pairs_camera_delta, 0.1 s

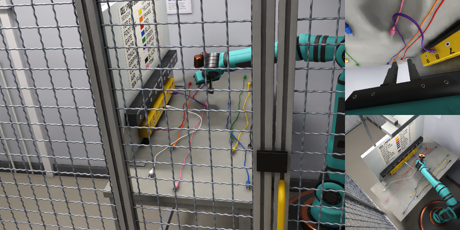R 140 -146 1940, -16 30 94, -94 23 -24, 27. Camera 901, -9 -88 -47

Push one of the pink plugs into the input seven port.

position x=+6 y=+22 z=+6 rotation rx=+1.3 ry=+11.6 rz=+5.8
